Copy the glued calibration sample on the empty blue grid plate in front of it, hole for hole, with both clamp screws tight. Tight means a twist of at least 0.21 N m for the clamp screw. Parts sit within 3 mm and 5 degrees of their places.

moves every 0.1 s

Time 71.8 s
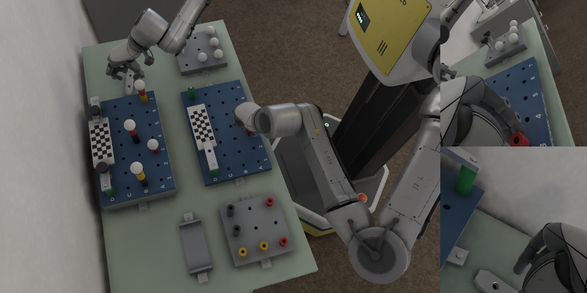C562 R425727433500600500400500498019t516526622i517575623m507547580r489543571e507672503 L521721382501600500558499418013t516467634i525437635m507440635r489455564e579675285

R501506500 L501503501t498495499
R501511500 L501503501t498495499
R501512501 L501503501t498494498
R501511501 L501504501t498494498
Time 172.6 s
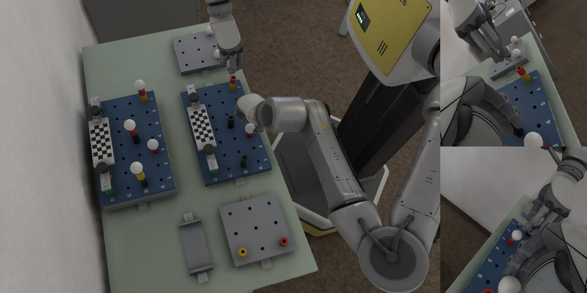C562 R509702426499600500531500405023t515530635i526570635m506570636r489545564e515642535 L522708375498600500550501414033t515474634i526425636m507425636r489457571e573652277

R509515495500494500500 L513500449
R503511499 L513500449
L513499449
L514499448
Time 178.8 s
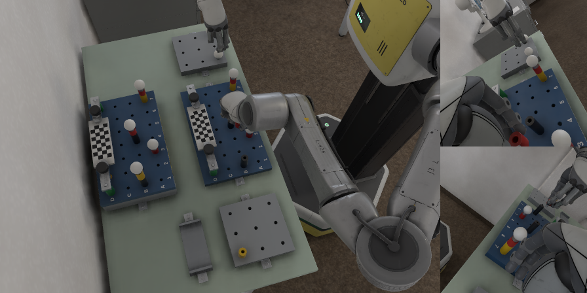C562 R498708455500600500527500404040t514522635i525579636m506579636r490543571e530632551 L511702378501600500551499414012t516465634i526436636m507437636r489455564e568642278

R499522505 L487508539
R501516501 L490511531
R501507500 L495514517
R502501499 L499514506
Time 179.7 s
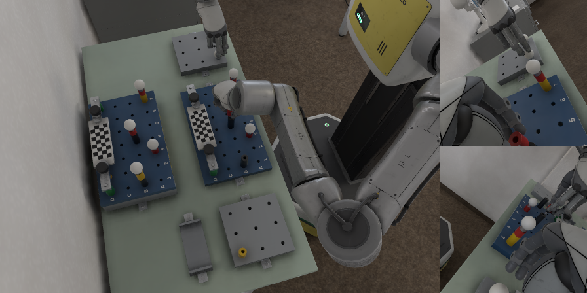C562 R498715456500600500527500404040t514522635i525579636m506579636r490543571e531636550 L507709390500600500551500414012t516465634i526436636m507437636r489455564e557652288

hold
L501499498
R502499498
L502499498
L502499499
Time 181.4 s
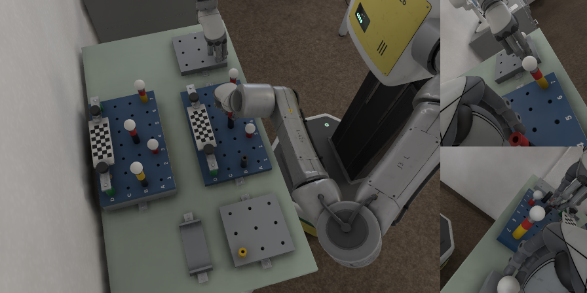C562 R498722455500600500526500403024t515530634i526571635m506569635r490543570e530640549 L508712390500600500551500414012t516465634i526436636m507437636r489455564e558654289

Rt501509498 Lt503492498i499506498m500503499
Rt501507498i499497499r500500497
Rt501507499i499496499m500497499r500500497 Lt503492498
Lt503492498
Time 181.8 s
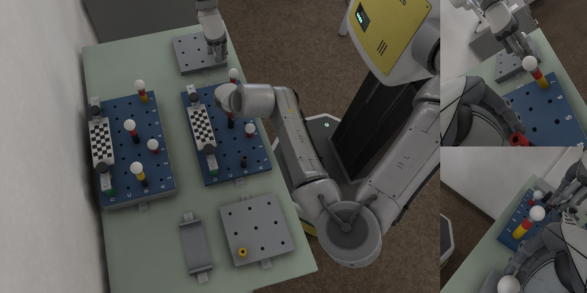C562 R498722456500600500526500403023t515530634i526571635m506570635r490543566e530640549 L508712390500600500551500414012t516465634i526437636m507437636r489455564e558654289

Rt501507499r500501498 Lt503492498
R501493499 L501501499t503492498
R501486499 L501504499t503492498
R502480499r499501499 L501504499t503492498
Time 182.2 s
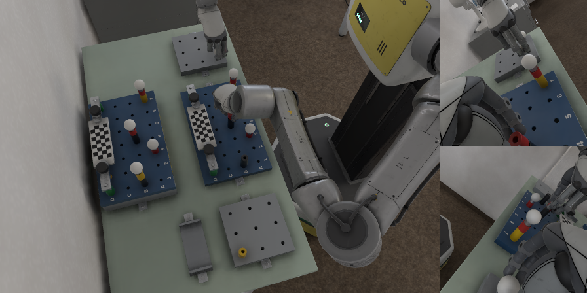C562 R498718455500600500526500403023t515530635i526571635m506570635r490544565e530638550 L507713390500600500551500414012t516465634i526437636m507437636r489455564e558655289

R502474497 L501503499t502494499i499504499m500502499
R502467490500501500500 L502501500500498500500t501498500i500501500m500501500
R503463480500502500500 L502500500500497500500t500501500i500499500m500499500
R505466468
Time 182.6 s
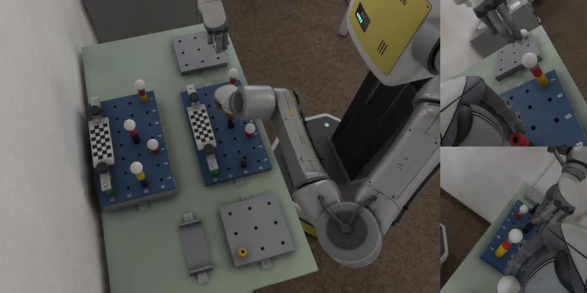C562 R499705449500600500524500403023t515530635i526571635m506570635r489545564e529633549 L508714390501600500553500415015t516467635i526436636m507436636r489455564e558656289

R507471458500501500500 L501499499500501500500i500499500m500499500
R507478452500502499500 L501492499500502500500t500501500i500499500m500499500
R508483450e468513467 L501484497t500503500i500497500m500497500
R509488448499502500500e468514463 L502479487500497501500t499506499i499492499m500492499r500501502
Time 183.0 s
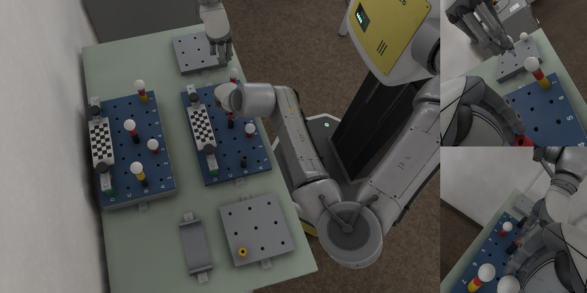C562 R502696429501600501522500402023t515530635i526571635m506570635r489545564e517637539 L507709389500600500552500415020t515469635i526433636m507433636r489455564e558654288

R509491448e470518461 L503480474500493500500t499507499i499490499m500490499r500501504
R509493447499502501500e471519456 L504485460500490500500i500493500r500501505
R509495447 L504491450500488500500t500501500m500497500r500500504
R508498448500502500500 L504496446500486500500r500500503
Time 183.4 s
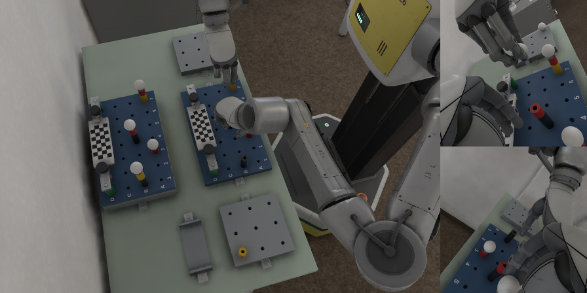C562 R505694406501600500520500402023t515530635i526571635m506570635r489545564e505644520 L509704371500600500565500424034t515474634i526424636m507425635r489457570e569647278

R508502450 L504498445500486500500i500501499
R507507458499501501500 L505499446500487500500
R505513469499501501500 L505499447500487500500e539480482
R504515484 L504499447500486500500
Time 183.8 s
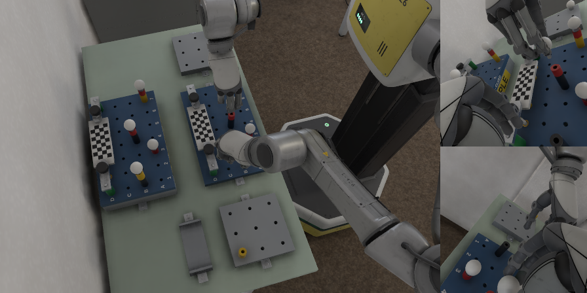C562 R507697390501600501518501402023t515530635i526571635m506570635r489545564e498651502 L510704350500600501577501437032t515474634i526426635m507425635r489457571e588640268

R502515495 L504500447499486500500
R501510501 L504500448499487500500
R500504502499501500500 L503500447499487500500
L504502447500486499500
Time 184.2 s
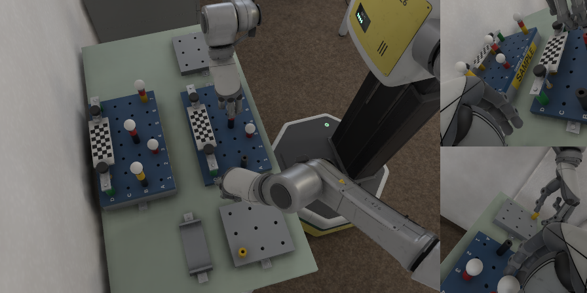C562 R507701389501600500517500401023t515530635i526571635m506570635r489545564e499655501 L511704326500600500589500454032t515474634i526426635m507425635r489457571e604633264

L504504447500486499500
L504505448499487500500
L504508451499487500500
L503512458499488500500
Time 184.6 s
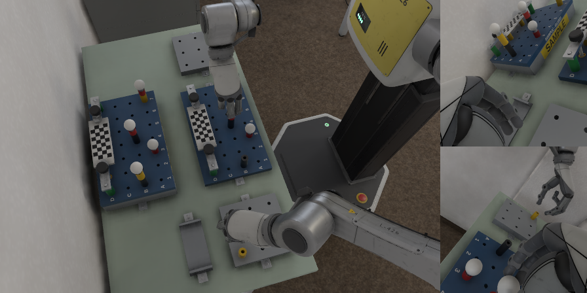C562 R507701389501600500517500401023t515530635i526571635m506570635r489545564e499655501 L513708301501600501597500475032t515474634i526426635m507425635r489457571e614628263

L502516468499490500500
L501517482499494501500
L501515494499497501500
L501508500
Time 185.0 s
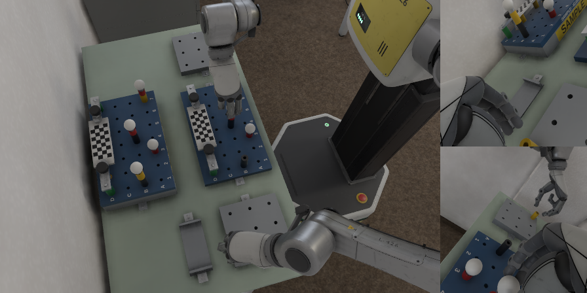C562 R507701389501600500517500401023t515530635i526571635m506570635r489545564e499655501 L513715294500600500598500483032t515474634i526426635m507425635r489457571e617631263

L501502501
L501500502500500500500
hold
R501499501 L501499501
hold
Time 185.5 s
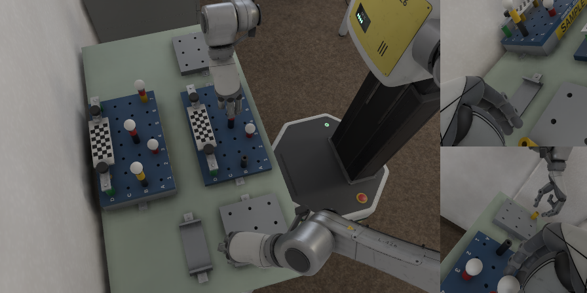C562 R507701389501600500517500401023t515530635i526571635m506570635r489545564e499655501 L514715294500600500598500483032t515474634i526426635m507425635r489457571e617632263

R501499502
R501499503
hold
hold
hold
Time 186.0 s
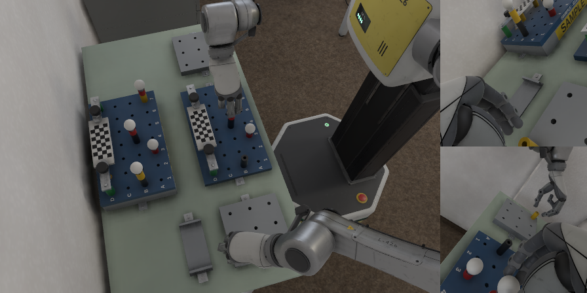C562 R507701389501600500517500401023t515530635i526571635m506570635r489545564e499655502 L514715294500600500598500483032t515474634i526426635m507425635r489457571e617632263

R501501502 L501503502
R501503502 L501507502499500500500t500499500m499502500
R501504502 L501512502t501496500i500503500m499505500
R501503502 L501514501m500505500
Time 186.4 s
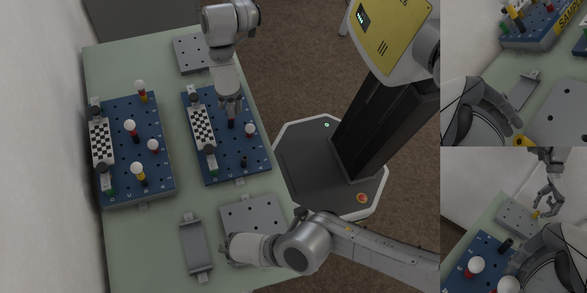C562 R507703390501600500517500401023t515530635i526571635m506570635r489545564e499655502 L514718294500600500598500483029t515472634i526426635m507427635r489457571e616634263

R501504501 L501512501t501496500i500503500m500505500
R501504501 L501508501t501497500i500503500m500505500
R501502501 L500503501t500497500i500503500m500505500e497501500
Lt500497500i500503500m500505500
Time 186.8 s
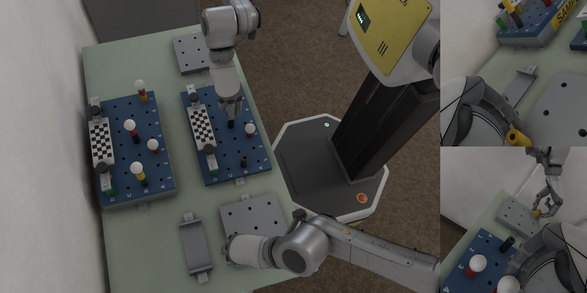C562 R508704390501600500517500401023t515530635i526571635m506570635r489545564e500657502 L513722294500600500598500483018t516467634i526431635m507435635r489457571e615637263

Lt500497500i500504500m500505500
Lt501497500m500505500
Lt500501500i500504500m500500499
Li500504500
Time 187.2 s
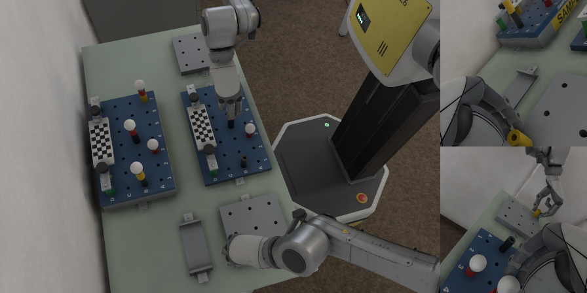C562 R508704390501600500517500401023t515530635i526571635m506570635r489545564e500657502 L513722294500600500598500483015t516467634i526435635m507437635r489457571e615637263

Lt500497499i499500500m500502499
Lt501493499m500504500r500500498
Lr500500497
Lt500496499i500501499r500500497
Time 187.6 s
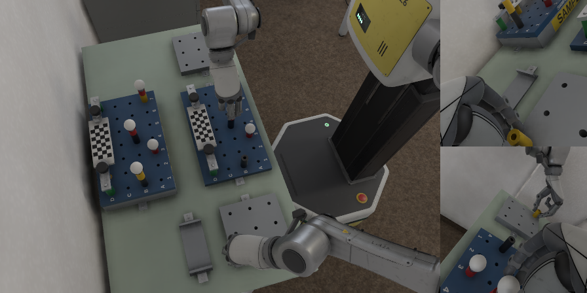C562 R508704390501600500517500401023t515530635i526571635m506570635r489545564e500657502 L513722294500600500598500483013t516465634i525433635m507438636r489456569e615637263

L501499503t500497499i500502499r500499497
Lt500497499
Lr500499498
L501499502
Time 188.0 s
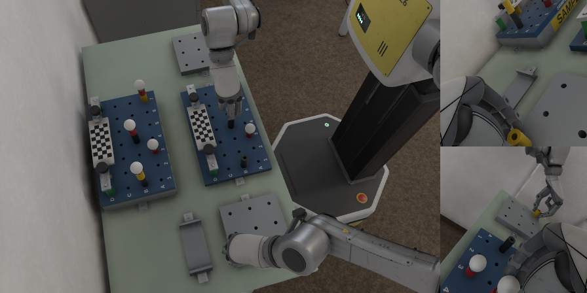C562 R508704390501600500517500401023t515530635i526571635m506570635r489545564e500657502 L514722294500600500598500483013t516465634i526434635m507439636r489455566e615637263

hold
hold
R500502501 L501493502t500496499m500503498
R500505501 L501485502t500495499m500504498r500500499
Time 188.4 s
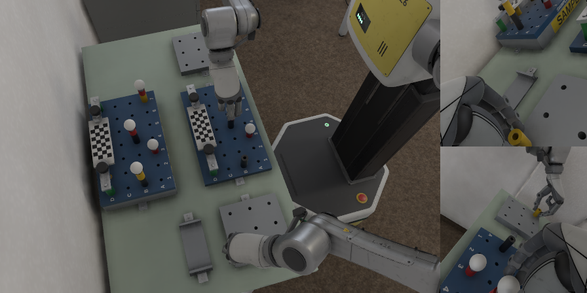C562 R507705390501600500517500401023t515530635i526571635m506570635r489545564e500657502 L514721294500600500598500483013t516465634i526434635m507439635r489455565e615636263

R501504502 L500477503500502500500t500495499
R502502502t501506499i499497499m500499500 L501472506500505500500t500495499r500500499
R501501501500498500500t500502500i500499500 L502467517500509500500t500495499
R501500501500496500500t500499500i500501500m500501500 L502466530500512500500
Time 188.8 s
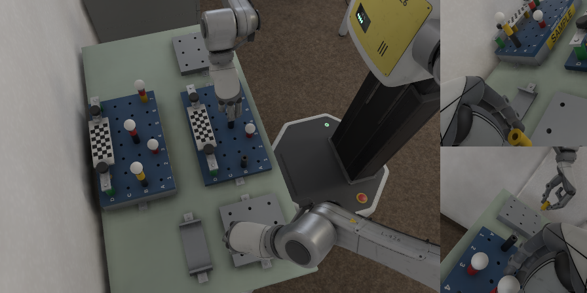C562 R507706390501600500518500402024t515530635i525571635m506570636r489545564e500658502 L514710298500600500597500475013t516465634i526434635m507439635r489455564e616628263

R501500501500498500500 L502471542500514500500
R500499501500501500500t500499500i500501500m500501500 L503479551500515499500
R500492501500502500500t500499500i500501500m500501500 L504485555500515499500
R501483503500502500500t500497500i500503500m500503500 L504490556500515500500
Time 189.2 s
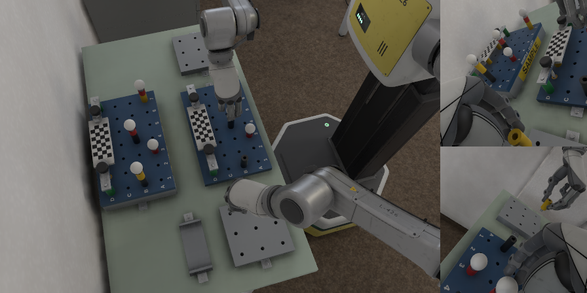C562 R507704390501600500518500402027t515528635i526573636m506572636r489545564e500657502 L515700320500600499588500453013t516465634i526434635m507439635r489455564e610626263

R500476511t499494500i500506500m500507500r500499502 L504493557500515500500e470510503
R498475522i500506500m500507500r500499505 L504495557500516500500
R494481538r501499505 L503498556501516499500
R491489550r501499504 L503501555501515499500
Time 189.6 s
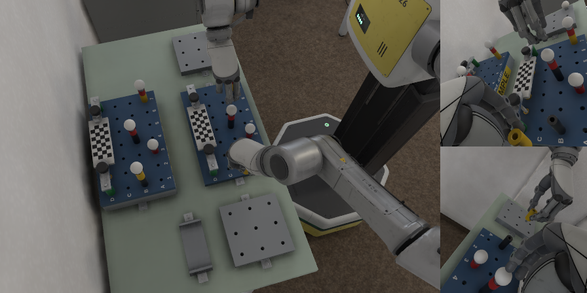C562 R505695401501600500518500402040t514523635i526579636m506579636r489544569e501649511 L516699344500600499575499433013t516465634i526434635m507439635r489455564e597632265

R491495555500500500500 L503506548500513500500
R491499556r500500502 L503511537500510500500
R491500556500500500500 L503515521501507500500
R491501556 L502515508501504500500
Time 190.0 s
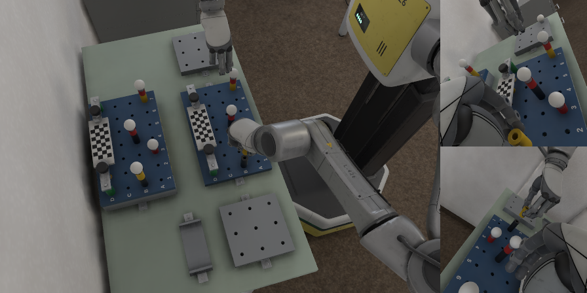C562 R501695425500600499517499402040t514522635i526579636m506579636r489544571e512640533 L517705358500600499565499424013t516465634i526434635m507439635r489455564e586640269

R492502556e532472538 L501510502t500495499r500500499
R491504556 Lt500495499
R490505556 Lt500495499
R490506556 Lt500495499
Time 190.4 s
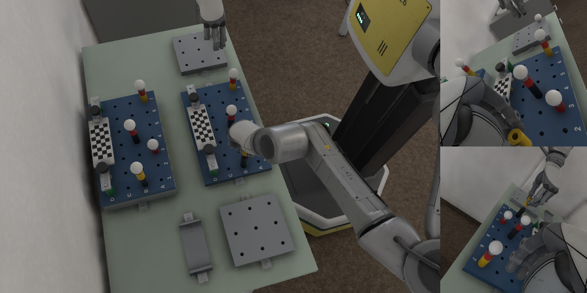C562 R497697449500600499517499402040t514522635i526579636m506579636r489544571e527629548 L517707358501600500564499424013t516465634i526434635m507439635r489455563e585642270

R491508555 Lt499495499
R491511554 Lt499495499i500501500
R492515553 Lt499495499
R492519549 Lt499495499
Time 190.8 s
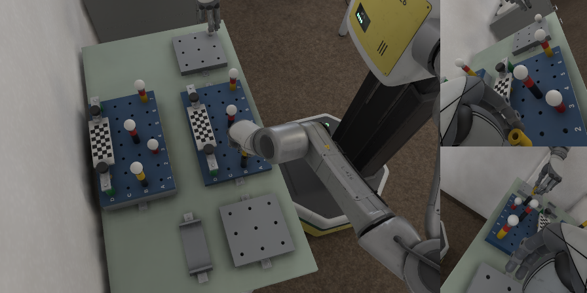C562 R493702472500600499517499402040t514522635i526579636m506579636r489544571e540622556 L517707358500600500564499424013t516465634i526434635m507439635r489455563e585642270

R494524539 Lt499496499
R496527527 Lt499496499
R498524514 Lt499496499
R500518505 Lt499496499
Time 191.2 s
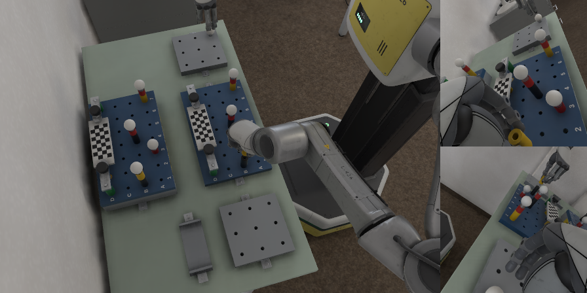C562 R490713482501600499517499402040t514522635i526579636m506579636r489544571e542624558 L516707358501600500565499424013t516465635i526434635m507439635r489455563e585642270

R501509501501500501500 L502499499t499496499
Lt499496499
R502499499 Lt499496499
Lt499496499
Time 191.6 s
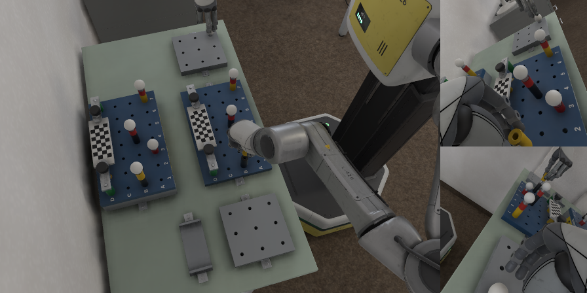C562 R491715482500600500517500402040t514522635i526579636m506579636r489544571e542625558 L517706358500600500564499424013t516465635i526434635m507439635r489455563e585642269

Lt499496499
Lt499496499
R500499499 L501500499t499496499
L501500498t499496498
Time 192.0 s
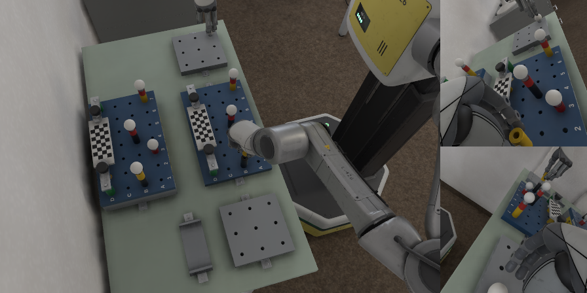C562 R491715482500600500517500402040t514522635i526579636m506579636r489544571e542625558 L517707358500600500564499424012t516465635i526434635m507440635r489455563e586642269

R501499499 Lt500494499i500503500m500504499
Lt499494499
Lt499495499
Lt499495498i499503499
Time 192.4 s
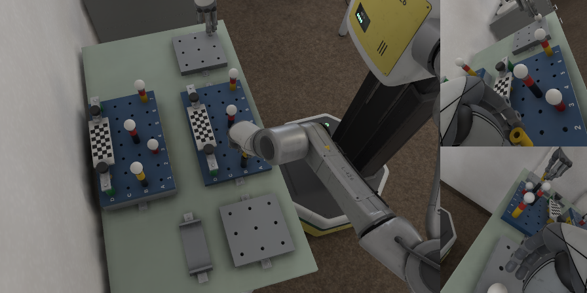C562 R491715482500600500517500402040t514522635i526579636m506579636r489544571e542625558 L517707357501600500565499424011t516465635i526434636m507441635r489455563e586642269

R502501499 L500499499502500500500t499495498
R502505500 L499499497506500498500t500494499
R503509500t501506500i500496500m500496500e496505498 L499499495509501496500t500494499
R502513500t501507500i500494500m500494500e493508497 L498500494510501496500t500494499
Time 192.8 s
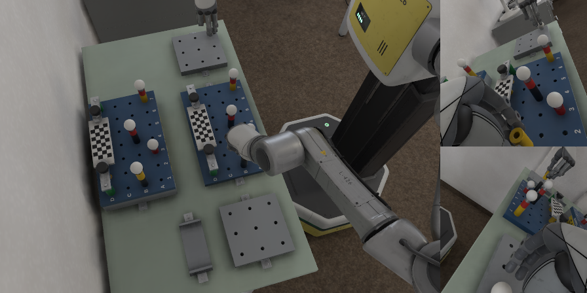C562 R491718482500600500518500402035t514526635i526577636m506577636r489544571e541626558 L516707357504600509564504423011t516465635i526434636m507441635r489455563e587640269

R501514500t501507500i500494500m500494500 L498500496508500497500t500494498
R501511500t501506500i500494500m500494500 L500501498t500494498
R501506500t500501500i500494500m500494500 L501501500501500500500t500494498
Ri500499500m500494500 L502502500t499495499
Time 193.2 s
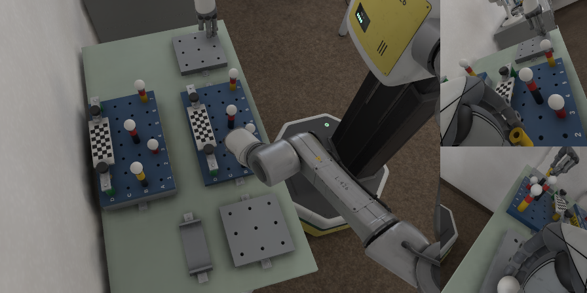C562 R491722482500600500517500402025t515529635i526570636m506570636r489544571e540629557 L516707356506599514564507424011t516465634i526434636m507441635r489455563e588638268

Rt501505498i500498499m500499499 L501503500t499495499
Rt501511498i499497499m500499499r500500498 L501505499t499495499
R501500500t501509498r500500497 L501507500t500494498m499502499
Rt501507499r500500497 L501507500t500494498
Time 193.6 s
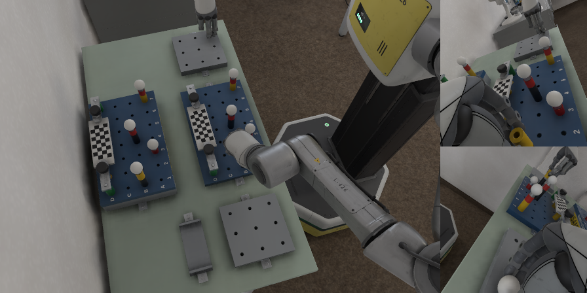C562 R491722482500600500517500402023t515530635i526571636m506570636r489544569e540629557 L516710356506599514564507424011t516465634i526434636m507441635r489455563e588640268

Rm500498499r500500497 L501506500t499494499
Rr500500497 Lt499495499
Rt501508498m500497499r500501497 L501500500t499495499i499504499
Rt501508498 Lt499495499
Rt501508498r500501498 Lt499495499
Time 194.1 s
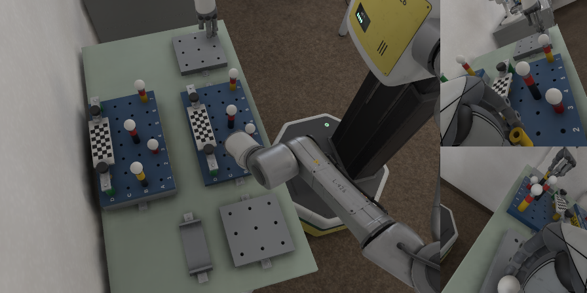C562 R491722482500600500517500402023t515530635i526571636m506570635r489545565e540629557 L516711356506599514564507424011t516465634i526434636m506442635r489455563e588641269

R501496499t501508498 L501499500501501500500t500497499i500502499m500501499
R501490499 L501499500501503500500t500500499i501500500m500499500
R501483499 Lt500501500i500499500
R502477498 Lm500499500
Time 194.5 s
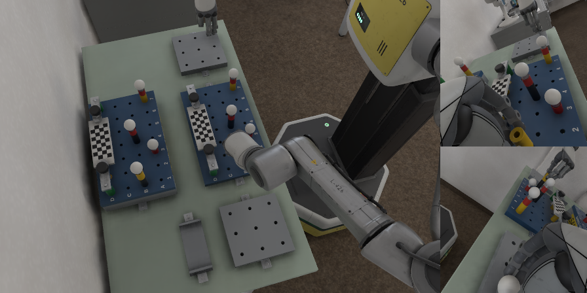C562 R491719482500600500517500402023t515531634i526571636m506570636r489545564e541627557 L515711356507599515562508422013t516466634i527433636m506441635r489455563e587640269

R503471492 L502496500500499500500t500501500i499499500m500499500
R504465482 L502489499500498500500t500501500i500498500m500498500
R507465471 L501481498499499500500t499504500i500495500m500495500
R509470461 L501473496498501501500t499507500i500493500m500488501r500501504
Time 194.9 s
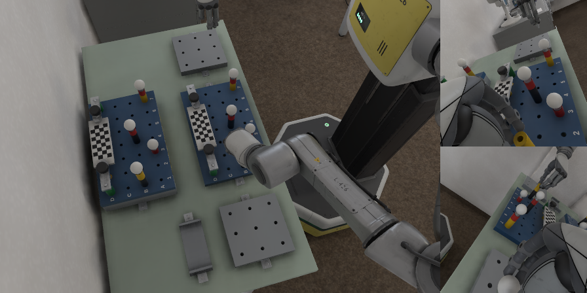C562 R493705475500600500517500402023t515531634i526571636m506570636r489545564e541622557 L516707356506599515563507423017t516468634i526430636m506438635r489455563e588638268

R510476454 L501470486497503501500i500494500m500487501r500501506
R511480451t500507499i500496499e475509485 L502472473497506502500i500498500r500501506
R512484449 L502477461496508502500
R512487448 L502484454496508502500m501499500r500500502
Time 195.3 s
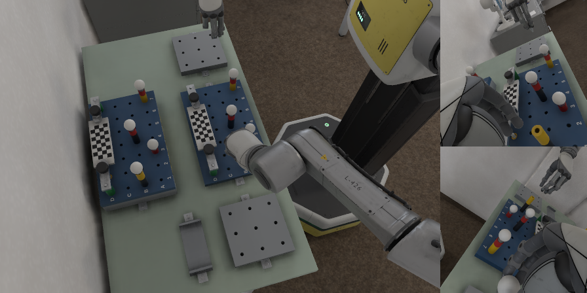C562 R496697457500600501517501402023t515531635i526571636m506570636r489545564e532625552 L516697348505599510558506419032t515473634i526425636m506426636r489457570e593625266

R512489448 L503490453496508502500
R512490448 L503493453495508502500
R512492448 L502495457496507502500
R512493448e466520462 L502497463497506501500
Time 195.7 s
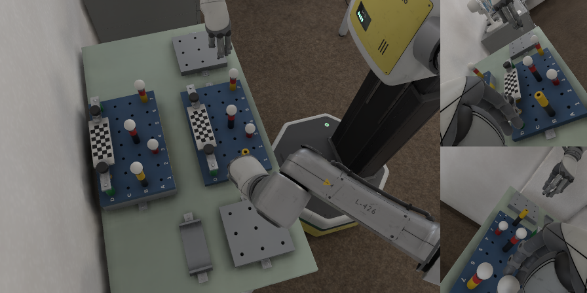C562 R501693434500600501517501402023t515531635i526571636m506570636r489545564e518634540 L516693327502600504548502412032t515474634i526425636m507425636r489456571e602619265

R512495448e467518459 L502498471497504501500e506496500
R512495448 L501499479497503501500
R511495449 L501499488498502501500
R511497449 L501499495
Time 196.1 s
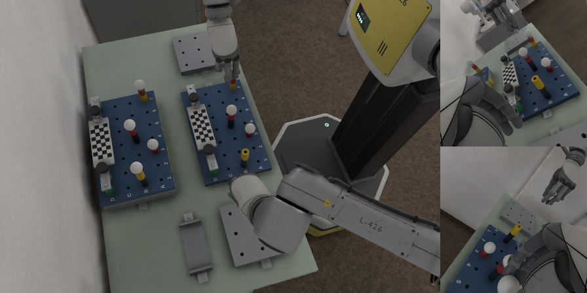C562 R506690409500600501517501402023t515531635i526571636m506570636r489545564e504642520 L517692315499600500543500410032t515474634i526425636m507425636r489456571e604617264

R512497448
R512498449 L501499501
R512499449
R512499449
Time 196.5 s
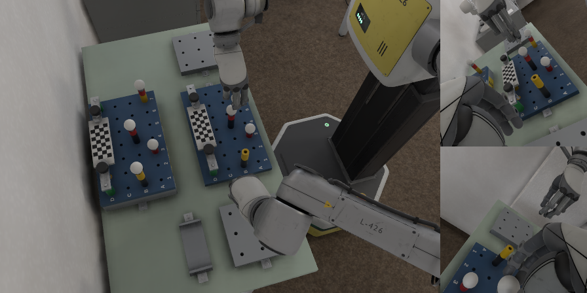C562 R511690386500600501517501402023t515531635i526571636m506570636r489545564e496648497 L517692315499600500543500410032t515474634i526425636m507425636r489456571e605617264

R512500449
R511501450
R509505455
R508510464
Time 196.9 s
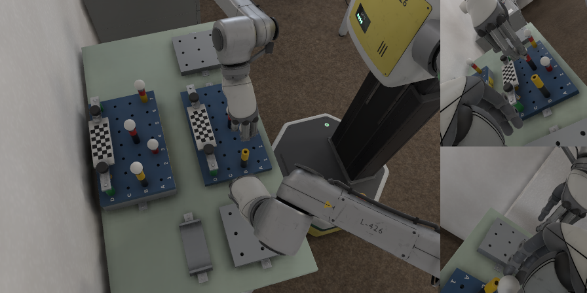C562 R516691364500600501518501402023t515531635i526571636m506570636r489545564e493651474 L517692315500600500543500410032t515474634i526425636m507425636r489456571e605617264

R505513476
R503515489
R501512498
R500506501
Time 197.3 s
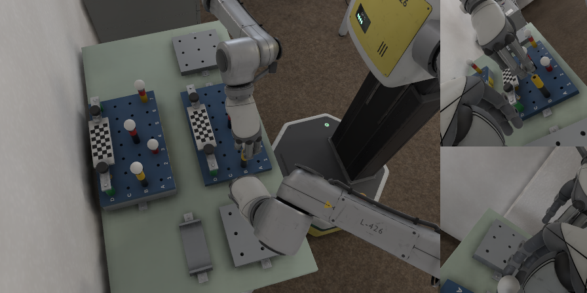C562 R517697356500600500518500402023t515531635i526571636m506570636r489545564e495655467 L517692315499600500543500410032t515474634i526425636m507425636r489456571e605617264

hold
hold
hold
hold
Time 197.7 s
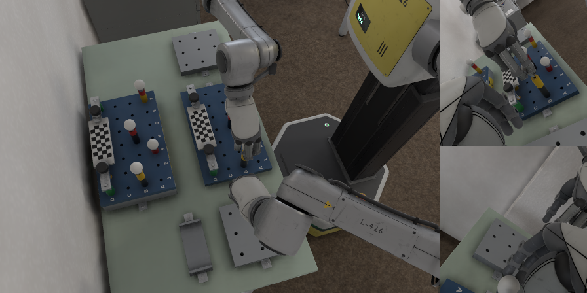C562 R517697356500600500518500402023t515531635i526571636m506570636r489545564e495656467 L517692315499600500543500410032t515474634i526425636m507425636r489456571e605617264

L501499502
R501499504 L501499503
L501498503
hold
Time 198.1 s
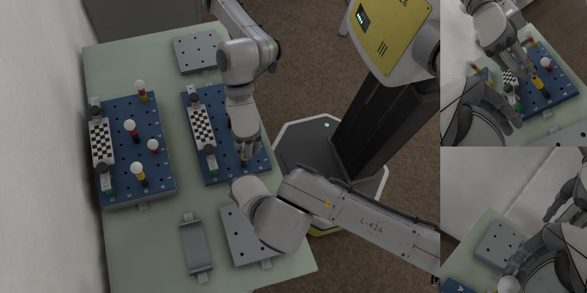C562 R517697357500600500517500402023t515531635i526571636m506570636r489545564e495656468 L517692315499600500543500410032t515474634i526425636m507425636r489456571e605617264

hold
R500499501
hold
R499501502
R498502502
R499503502
